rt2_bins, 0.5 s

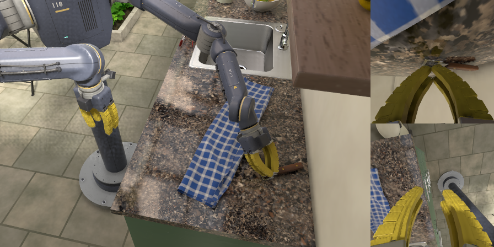R 553 -132 183, -1 0 -100, -89 -46 0, 43. L 929 263 23, 72 0 -69, 0 100 0, 0. Camera 1191 -277 837, -55 40 -73, 59 81 0

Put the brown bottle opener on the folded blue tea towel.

0 128 128 128 128 128 128 159 99 150 128 128 128 128 255
